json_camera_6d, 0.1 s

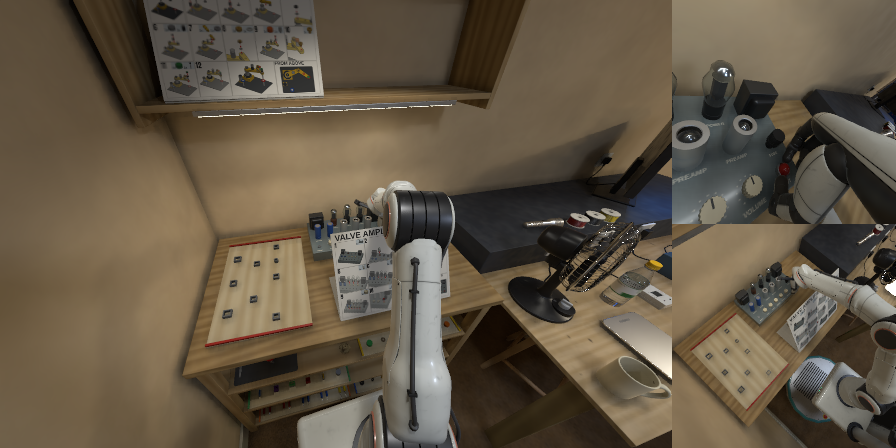R 232 58 1030, 0 79 61, 66 -46 60, 13, tips 24 41 154, 25 87 157, 9 63 98, -14 59 88, -31 58 79. Base. Camera 1545, 0 -79 -61
{"arm": {"position": [0.232, 0.058, 1.030], "rotation": [-0.754, -0.402, 0.520, 0.657, -0.461, 0.596], "gripper": 0.013, "thumb": [0.024, 0.041, 0.154], "index": [0.025, 0.087, 0.157], "middle": [0.009, 0.063, 0.098], "ring": [-0.014, 0.059, 0.088], "little": [-0.031, 0.058, 0.079]}, "base": [0.000, 0.000, 0.000]}

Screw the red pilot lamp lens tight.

{"arm": {"position": [0.232, 0.058, 1.030], "rotation": [-0.753, -0.401, 0.521, 0.658, -0.461, 0.596], "gripper": 0.016, "thumb": [0.017, 0.040, 0.154], "index": [0.033, 0.088, 0.157], "middle": [0.009, 0.063, 0.098], "ring": [-0.014, 0.059, 0.088], "little": [-0.031, 0.058, 0.079]}, "base": [0.000, 0.000, 0.000]}
